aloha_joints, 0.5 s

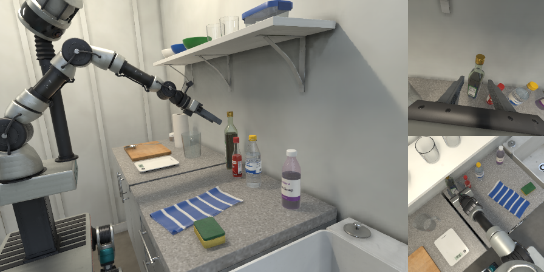R joints -87 38 1 84 -16 3 16, 61 789 256, 5 82 -58, 100 -6 0, 70. Torso joints 249. Camera 1058 249 438, -88 42 -22, 44 89 -7
[-1.512, 0.671, 0.014, 1.466, -0.288, 0.049, 0.285, 0.55, 0.249]

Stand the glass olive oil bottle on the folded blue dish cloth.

[-1.483, 0.809, 0.064, 1.246, -0.293, 0.133, 0.259, 0.55, 0.249]
